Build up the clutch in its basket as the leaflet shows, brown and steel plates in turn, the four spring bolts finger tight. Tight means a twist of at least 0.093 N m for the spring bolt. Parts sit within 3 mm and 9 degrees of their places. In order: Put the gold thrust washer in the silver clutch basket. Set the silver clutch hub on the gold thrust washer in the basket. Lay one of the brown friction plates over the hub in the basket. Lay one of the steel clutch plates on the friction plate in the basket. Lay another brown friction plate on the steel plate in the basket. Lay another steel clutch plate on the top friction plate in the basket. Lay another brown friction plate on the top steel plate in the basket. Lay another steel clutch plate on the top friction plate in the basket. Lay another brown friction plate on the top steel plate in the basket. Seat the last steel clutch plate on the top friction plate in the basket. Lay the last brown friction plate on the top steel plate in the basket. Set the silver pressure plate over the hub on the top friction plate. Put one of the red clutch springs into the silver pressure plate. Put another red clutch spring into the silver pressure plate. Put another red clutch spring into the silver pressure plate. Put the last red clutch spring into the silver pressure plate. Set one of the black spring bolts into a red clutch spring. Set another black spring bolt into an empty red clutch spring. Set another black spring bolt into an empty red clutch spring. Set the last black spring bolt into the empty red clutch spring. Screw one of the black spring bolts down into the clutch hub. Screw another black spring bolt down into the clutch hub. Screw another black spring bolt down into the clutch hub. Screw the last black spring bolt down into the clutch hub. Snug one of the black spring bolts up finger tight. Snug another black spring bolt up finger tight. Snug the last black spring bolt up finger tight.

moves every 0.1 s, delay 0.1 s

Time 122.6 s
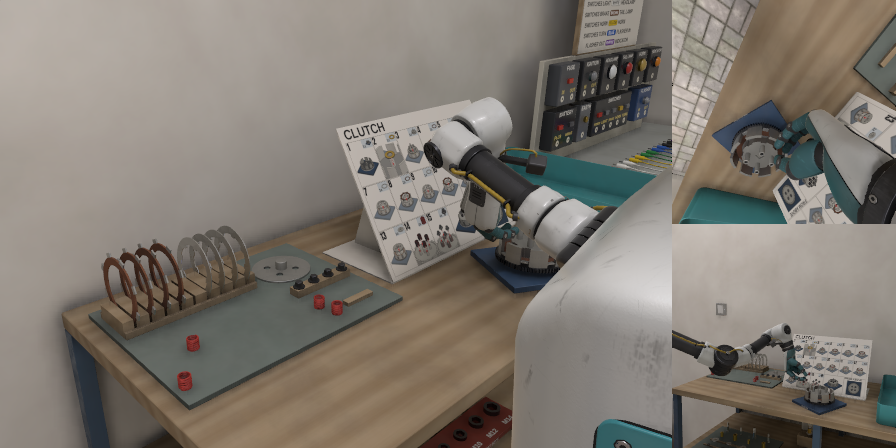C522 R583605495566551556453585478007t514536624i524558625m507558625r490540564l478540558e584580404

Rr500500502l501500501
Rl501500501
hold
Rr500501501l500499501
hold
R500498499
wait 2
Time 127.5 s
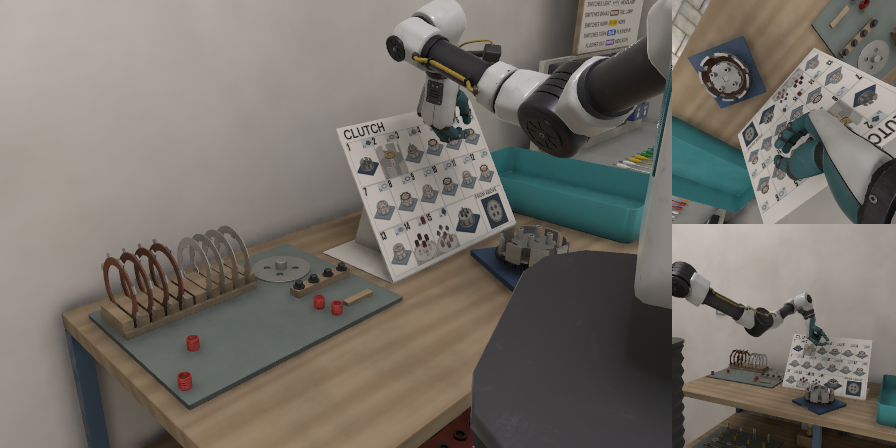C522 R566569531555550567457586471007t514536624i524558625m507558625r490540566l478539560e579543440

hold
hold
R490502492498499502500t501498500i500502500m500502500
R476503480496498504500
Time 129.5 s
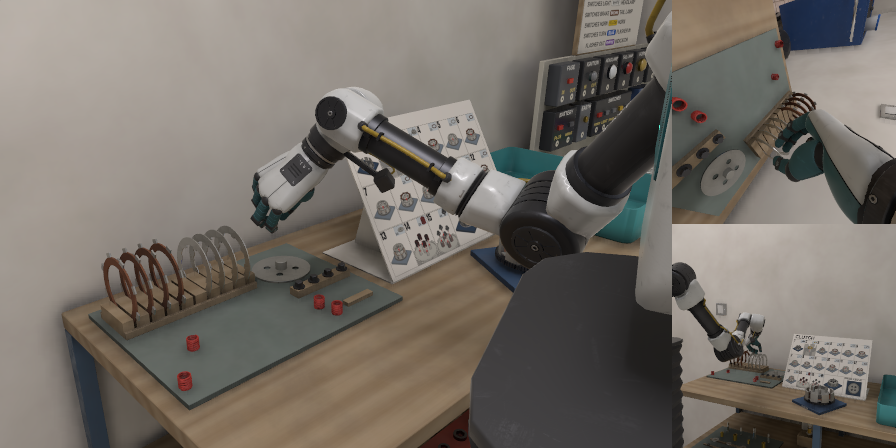C522 R477595473466571561428522434011t515534624i524560625m507560625r490540566l478539560e568572413

R454521471500497523500
R462518481500498518500
R474515495501499510500
R484511505501500504500
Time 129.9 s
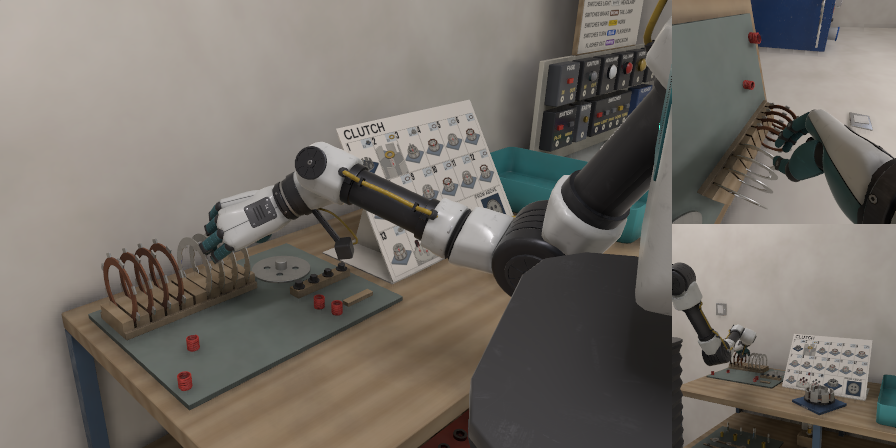C522 R458603463445559559427501432011t515534624i524560625m507560625r490540566l478539560e563577402

R493506507
hold
hold
hold
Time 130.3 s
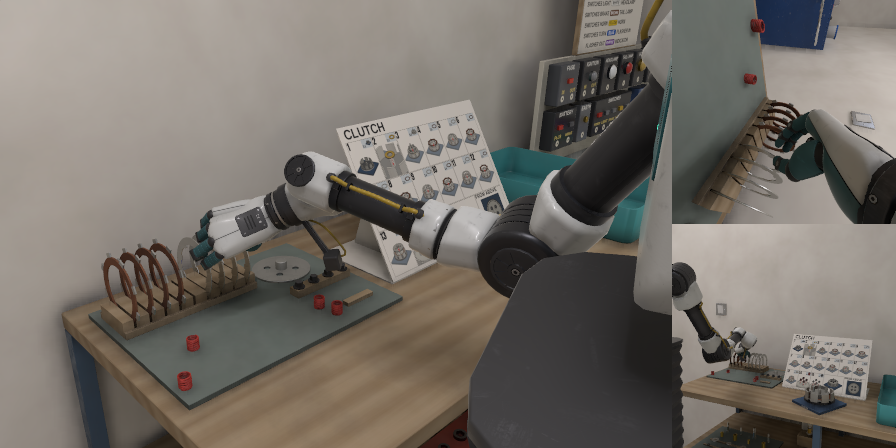C522 R455606465444558560427500432011t515534624i524560625m507560625r490540566l478539560e559575403

hold
hold
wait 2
R496502503
R492507507500499500500
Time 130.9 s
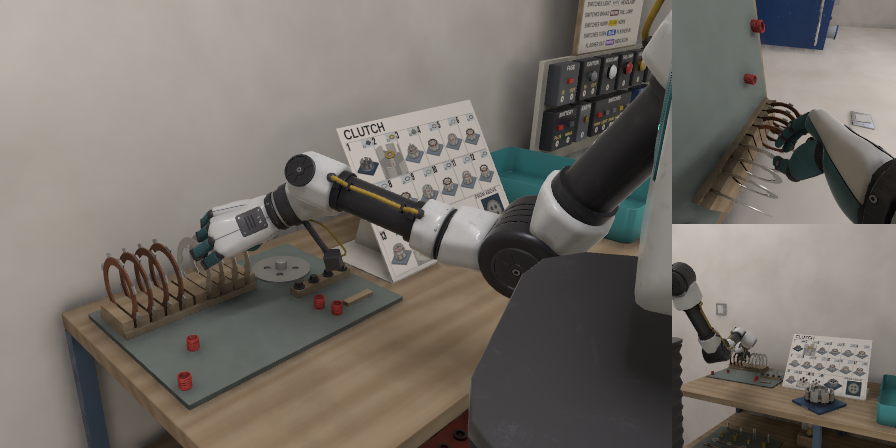C522 R455606465444558560427500432011t515534624i524560625m507560625r490540566l478539560e559575403

R490509508
R492507506
hold
R499499500
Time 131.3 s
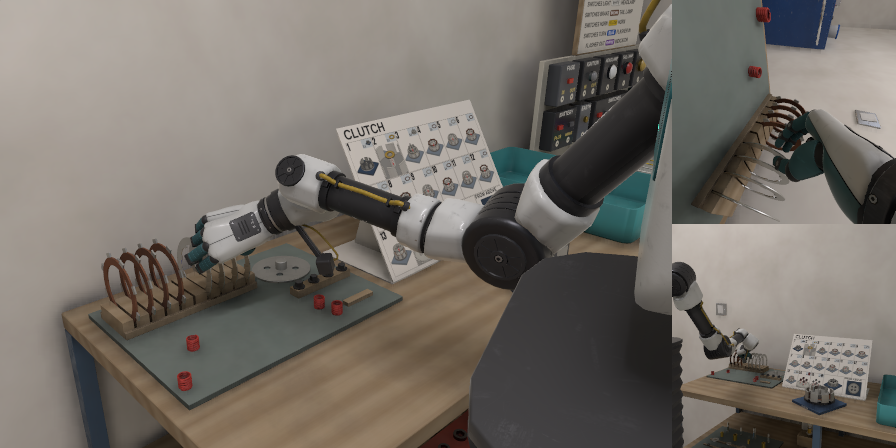C522 R452610469444558559427500431011t515534624i524560625m507560625r490540566l478539560e554572405

hold
hold
Rt500504500i500496500m500495500
hold
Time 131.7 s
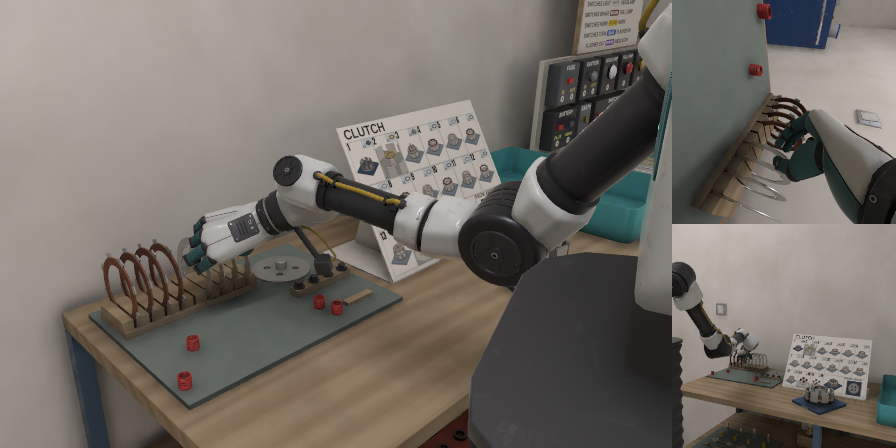C522 R451610469444558559427500431011t515534624i524560625m507560625r490540566l478539560e554572405

Rt500504500i500496500m500495500
Rt500504500i500496500m500495500
Rt500504500i500496500m500495500
Rt500504500i500496500
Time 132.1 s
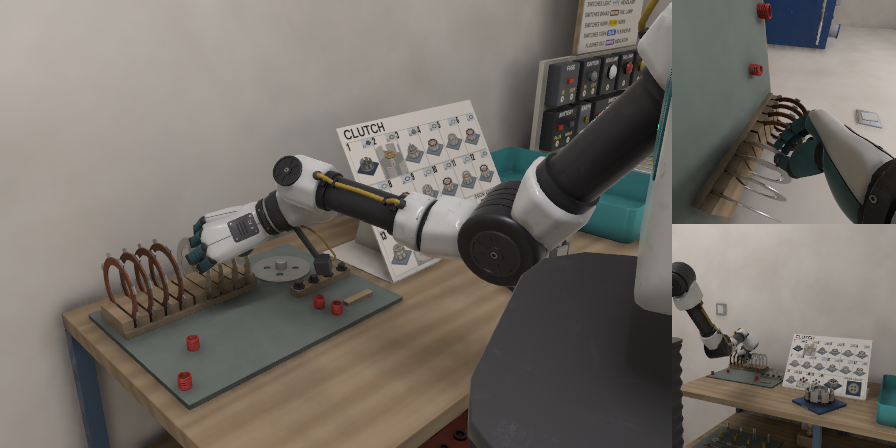C522 R451610469444558559427500431001t515538624i524555625m507554626r490540566l478539560e554572405

Rt500504498i499499499m499498498
Rt501514495i498495498m499494496r500500497l501500498
Rt502522490i497492496m499490494
Rt503522490i498490496m499489494r500500497l501501497
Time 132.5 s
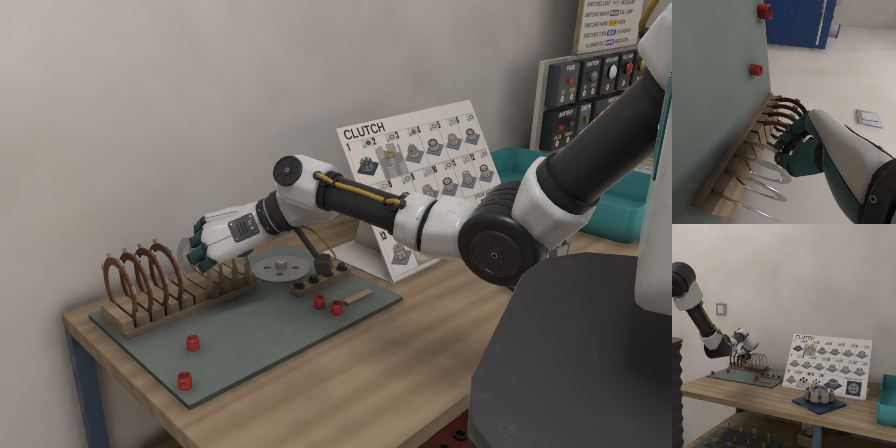C522 R451610469444558559427500431000t515540624i523553625m506552625r490540565l479539558e554572405

Rt503522490m499488494r500500497
Ri498490496r500500497l501500498
Rt502521491r500500497l500500498
Rr500500497l500500498
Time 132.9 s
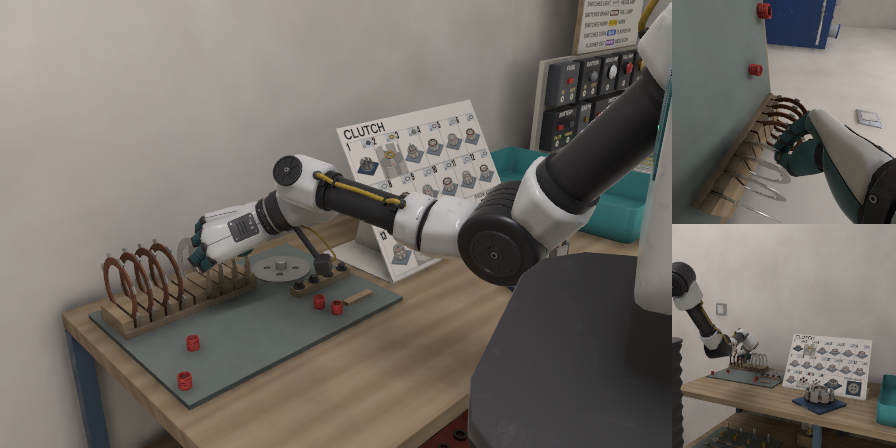C522 R451610469444558559427500431000t516541624i524553625m509552625r490540562l479540556e554572405

hold
Rr500501497l500501498
R504494495
R509486489
R517477482t502522490r500501499l500501498
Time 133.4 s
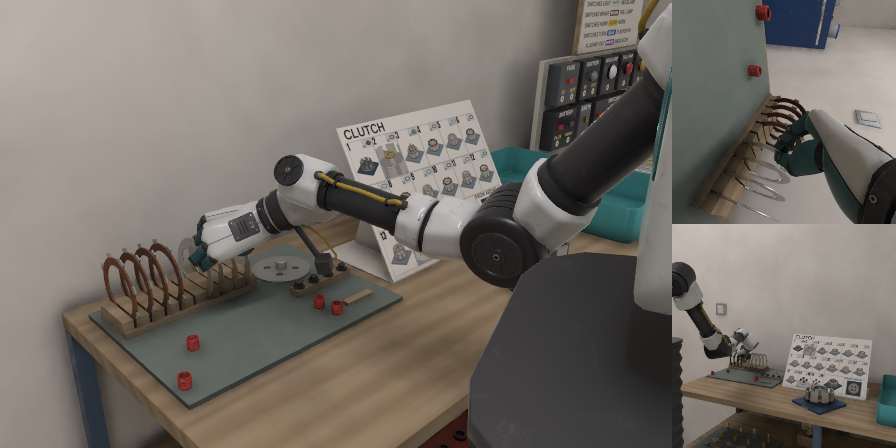C522 R452609468444558559427500431000t516541624i523552625m509552625r490541557l478541552e554572405

R523471476
R527468472
R528468470r499501499
R532470475499500498500
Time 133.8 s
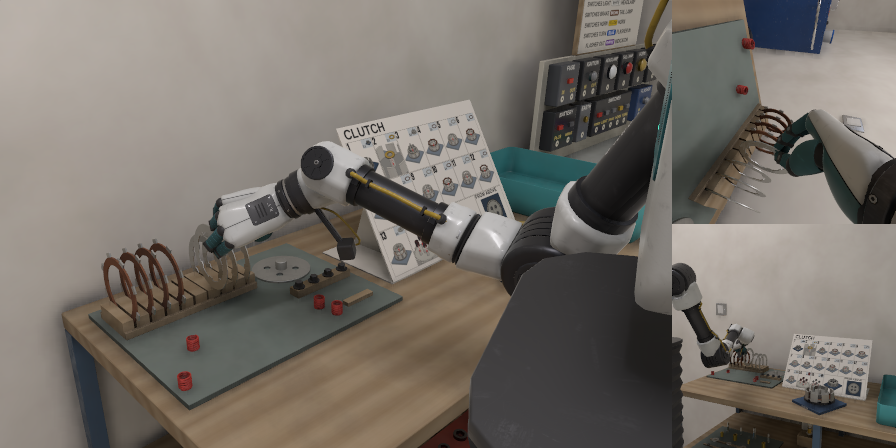C522 R461598458444558559427500431000t516541624i523552625m509552625r490542557l478542551e565578401

R539474484497501493500
R548480499495502486500
R556488515493504479500i498491496m496488493r500501500
R561493526491506474500
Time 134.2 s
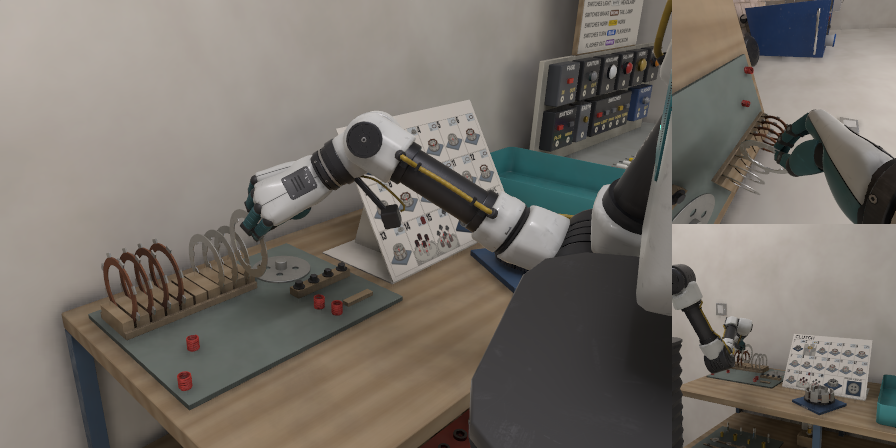C522 R479590454453567557426506432000t516541624i523553625m509552625r490543556l478542551e579580403

R564495529490509471500
R563495529490510471500m501490495
R562494528491511472500
R562495530493513473500
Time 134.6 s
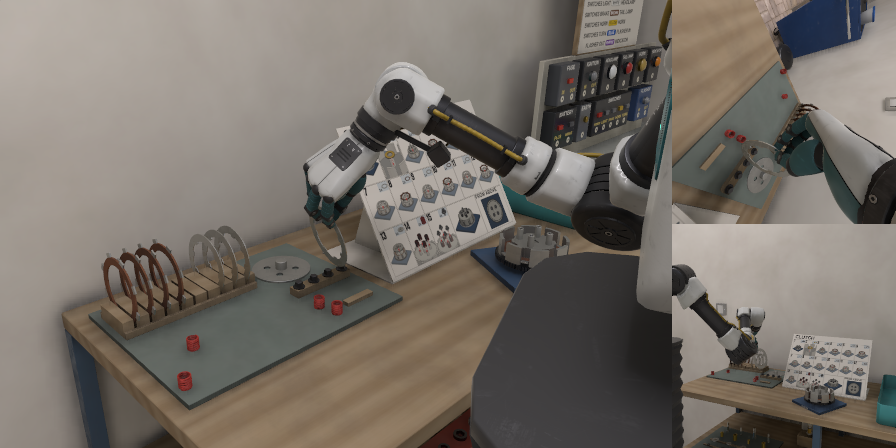C522 R505589465489586550425526439000t516541624i523553625m504551625r490543556l478542551e591568420

R561496531495514474500
R561497533497515476500t501521491i498490496m500489494
R560498534499515477500
R560499535501515478500
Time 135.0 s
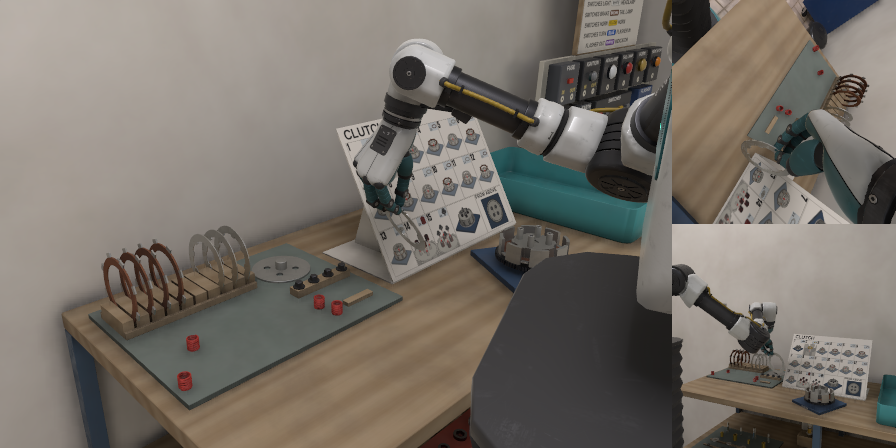C522 R528588476523587544427545449000t516541624i523553625m504551625r490543556l478542551e598556430

R559500535503515479500
R560501535504516480500
R559503536504516481500
R559505536504516482500
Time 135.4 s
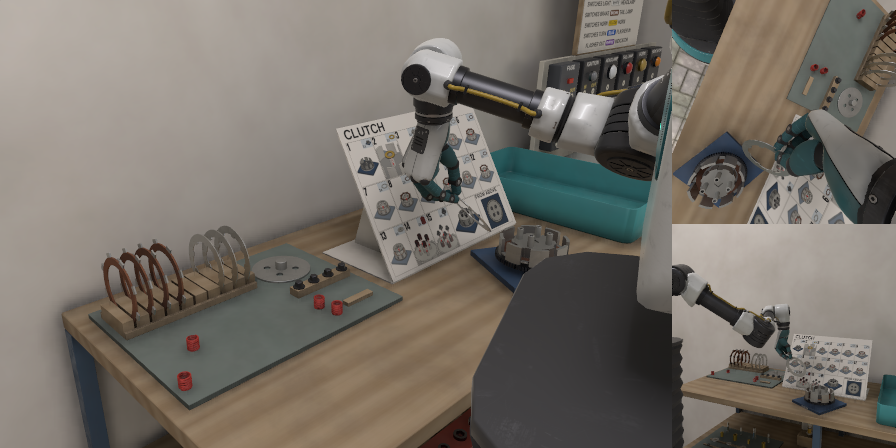C522 R557589492559572536435569468000t515541624i523553625m503551625r490543556l478542551e601550434

R560508534504515484500
R555511527503513486500t500521490i498489495m502490494
R545512520503510489500
R531514512502507492500
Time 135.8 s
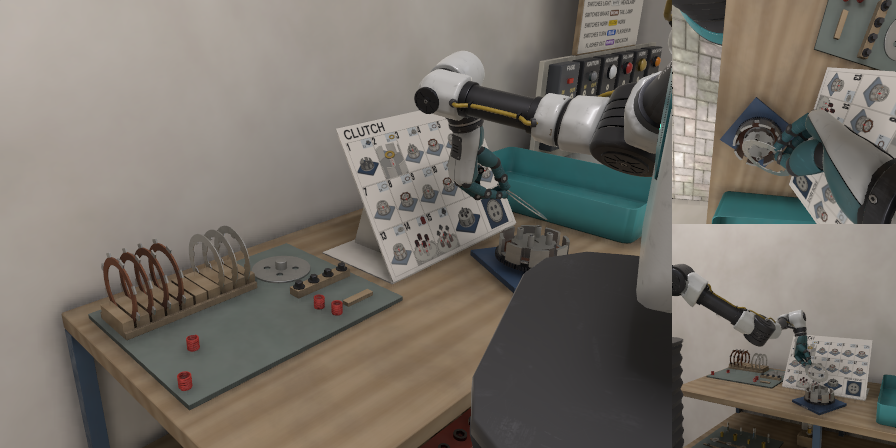C522 R579592503577558526444581482000t515541624i524553625m503551625r490543556l478542551e600549435

R515515505
R504512501
R499506499
hold
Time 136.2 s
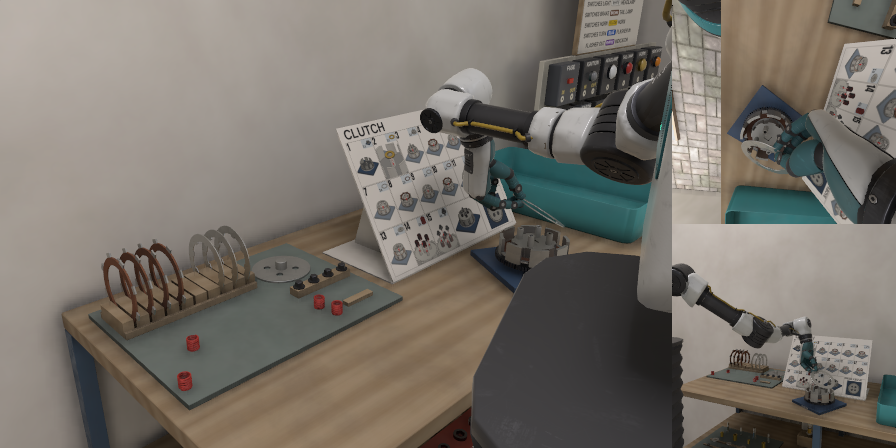C522 R587598507582553521449585487000t515541624i524552625m504551625r490543556l478542551e597551434

hold
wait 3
Rt499521491
hold
hold
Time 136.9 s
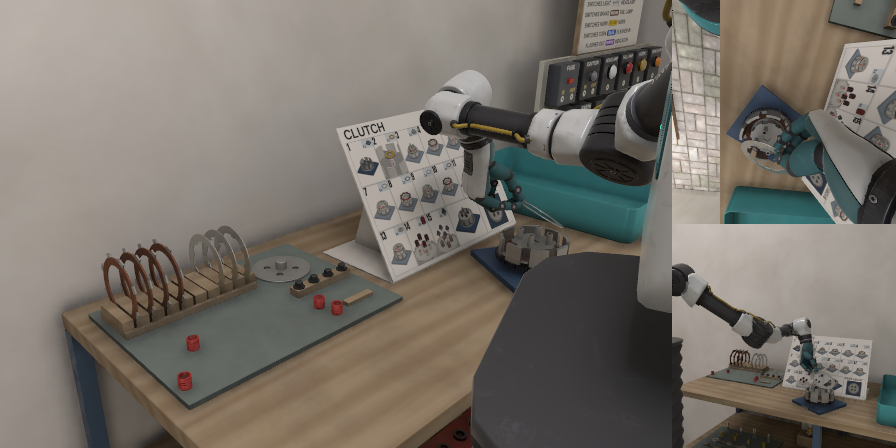C522 R587598507582552522449585487000t515541624i524552625m504551625r490543556l478542551e597552434

R501506495497499497500
R501514492495498495500
R499517491496498495500
R499514494
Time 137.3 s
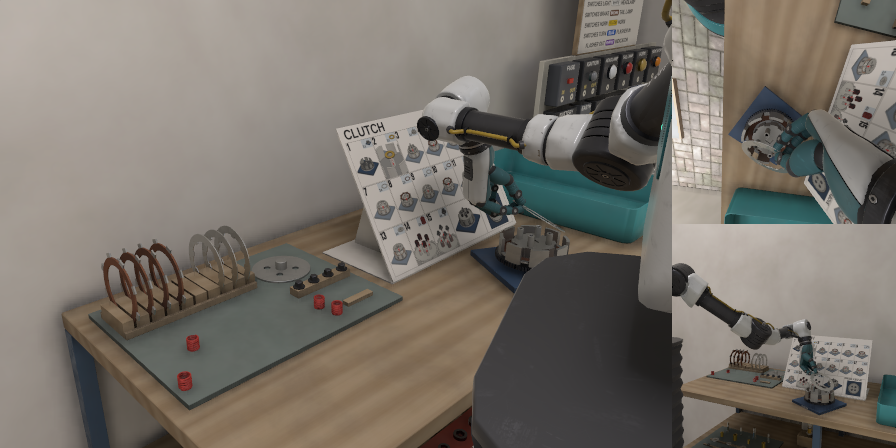C522 R587600506583551521451586484000t515540624i524552625m504551625r490543556l478542551e594554433

R500513497
R500512498500500500500
R500510498
R500508498
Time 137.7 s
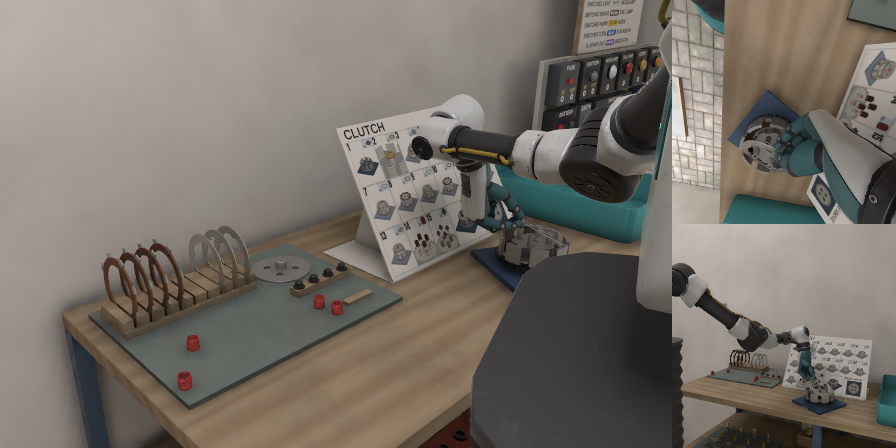C522 R587607505585549521454587481000t515540624i524552624m504551625r490543556l478542551e590556431

R500504498
hold
hold
R500497499t499517493i497492496m501492495
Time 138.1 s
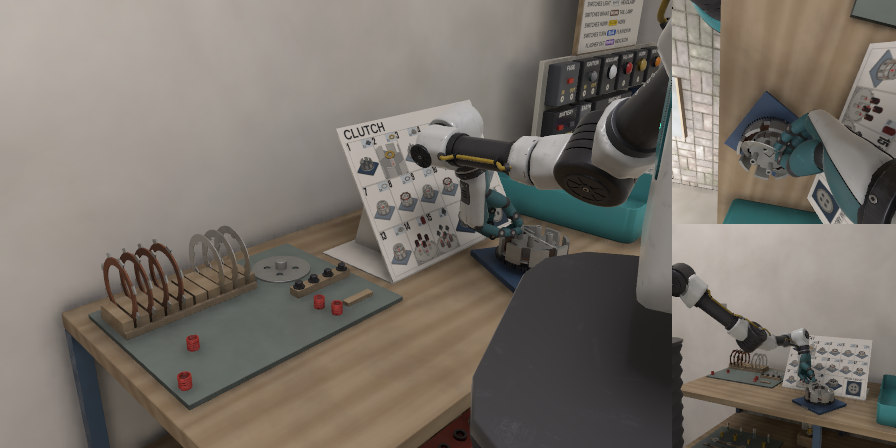C522 R587610504585549521454587481000t515540624i524552624m504551625r490543556l478542551e588557431

R500496499t499506498i499497499m501497499
R500496498t500499500i500501500m500501500
R498497497t500497500i501503500m499503500
R489497495t500497500i501503500
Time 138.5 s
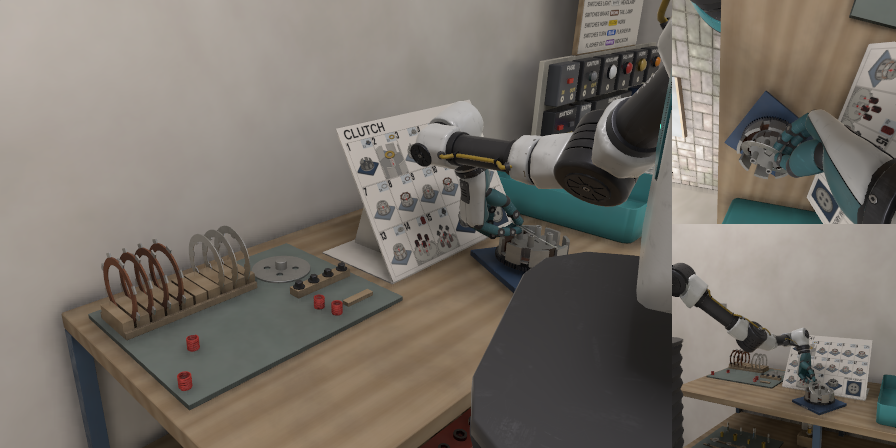C522 R587610504585549521454587481000t515539624i524553625m504552625r490543556l478542551e589557431

R479496493m499502500
R479487493t500499500i500501500
R486479495m501502500r500499502l500499501
R495481497i499502500m502503500r500498505l501497503
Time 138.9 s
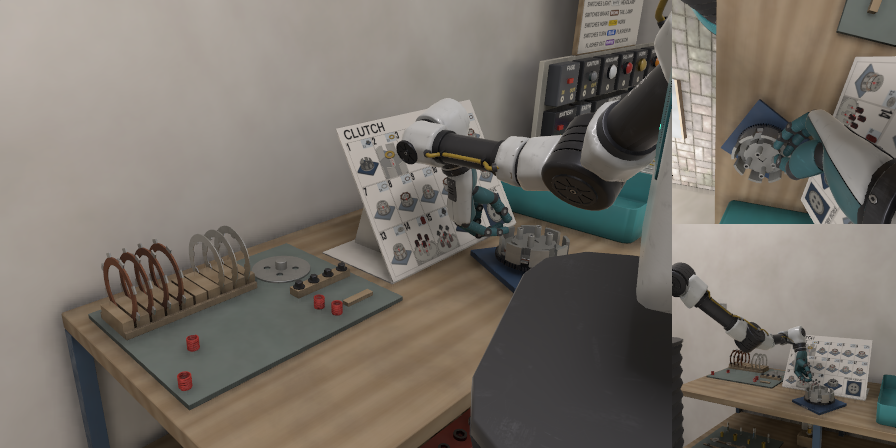C522 R580607503585549521455587481004t515536624i525556625m503555625r490543556l478542551e585558430

Rt500499500r500499504l501498505
R501497498m502502500r500497504
Rr500498504l500500502
Rl500500502
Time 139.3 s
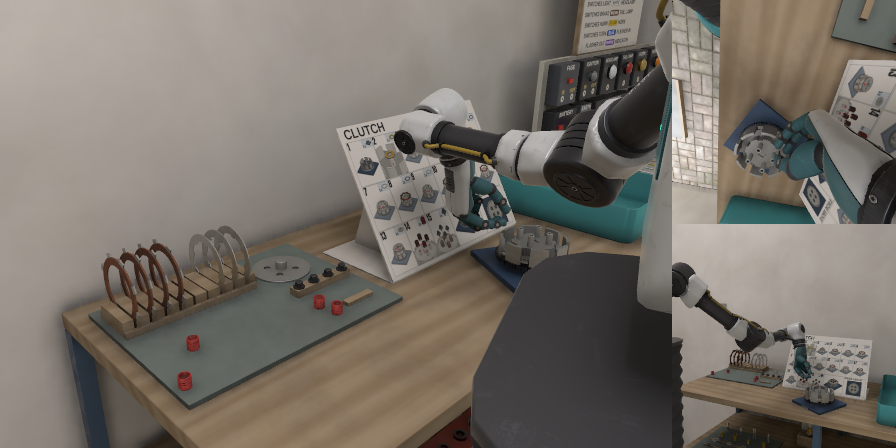C522 R579604503585549521454587481007t515536624i524558625m506558625r490540562l479539556e585557431

hold
Rr500500502l501500502
hold
Rr500501501l500500502
R493499496500499501500t500498500i500502500m500502500r500501501
R480500490499496503500l500500501
R464500483499493506500
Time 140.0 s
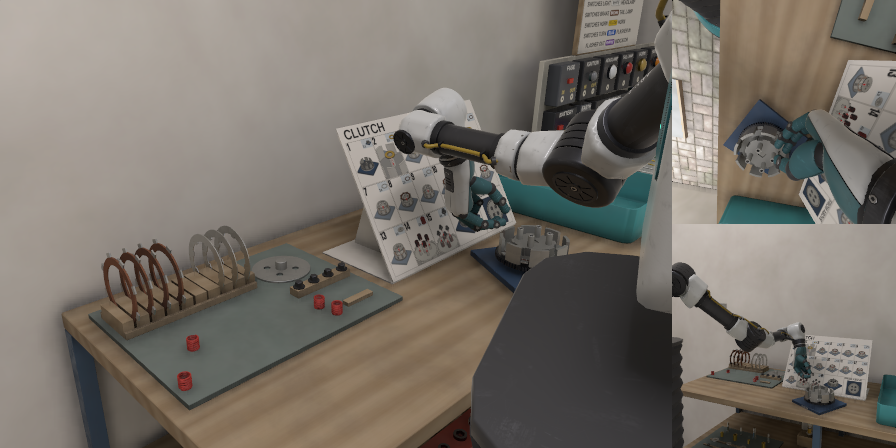C522 R578604502584549521454587481008t515535624i524558625m506559625r490540566l478539559e585557431

R449500476498491509500
R440500472498489511500
R437500470499489513500
R436499470500489514500
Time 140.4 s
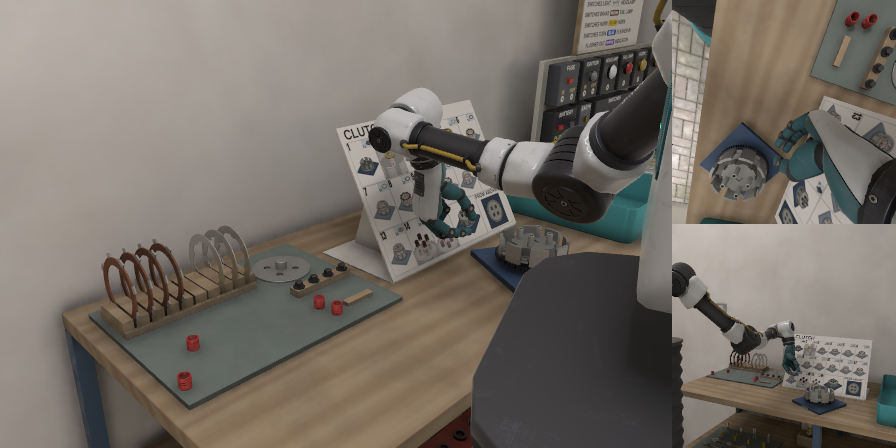C522 R559605495575559530447581473011t515534624i524560625m506560625r490540566l478539559e580562426

R437498471501489515500
R437498471501489516500
R437498471501490517500
R438497472501490518500
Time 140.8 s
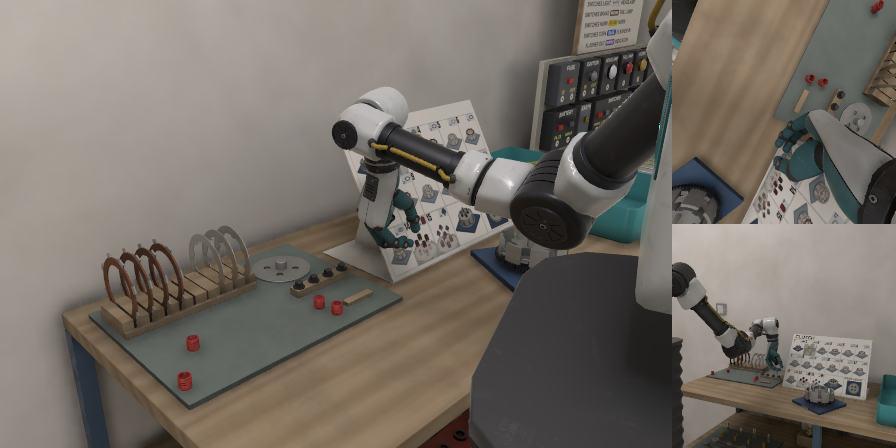C522 R532606484556572541437569465011t515534624i524560625m506560625r490540566l478539559e571568419

R438496472501490519500
R438495471501490519500
R439494470501490518500
R440494469501490518500
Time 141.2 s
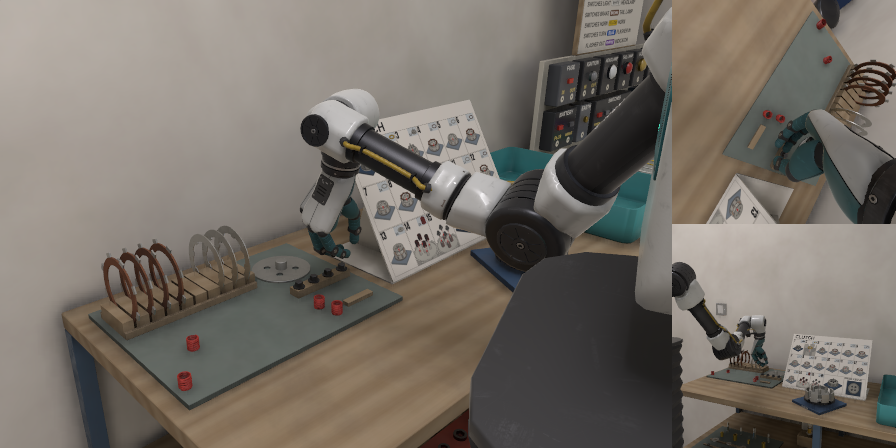C522 R505605473530582548427552456011t515534624i524560625m506560625r490540566l478539559e562571411

R440493469501490519500
R440492469501490519500
R441491468501490520500
R440491468501490520500
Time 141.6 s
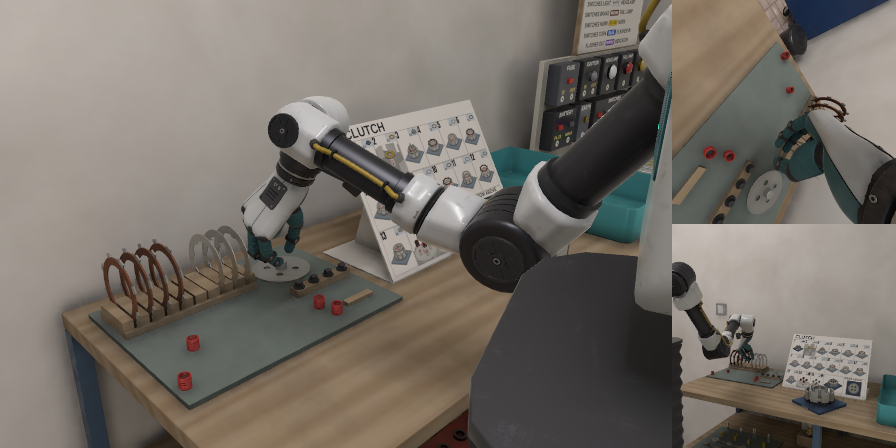C522 R479603461502586551423534446011t515534624i524560625m506560625r490540566l478539559e553573402

R439491469502491520500
R439491470502492520500
R439492471503493520500
R444493476503494518500
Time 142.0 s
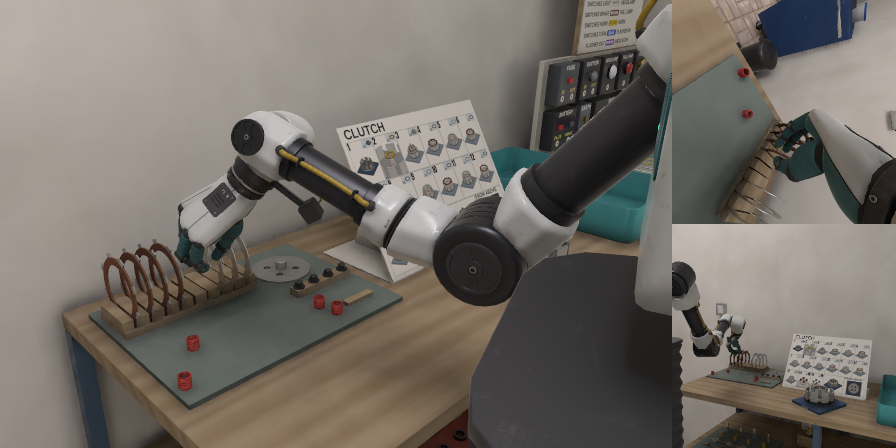C522 R453600449472581552424514437011t515534624i524560625m506560625r490540566l478539559e543572394

R452497481502495514500
R465502491502497510500
R479508501
R491509506
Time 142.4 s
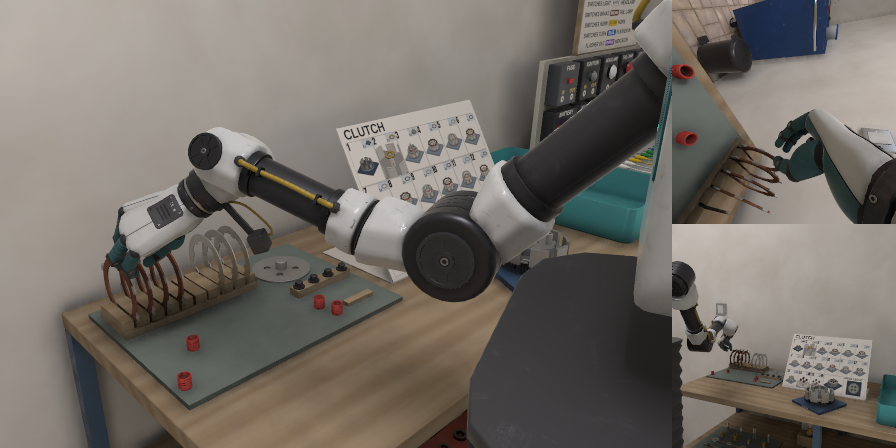C522 R432599442453572551427501432011t515534624i524560625m506560625r490540566l478539559e535568389

R498504504
hold
hold
hold
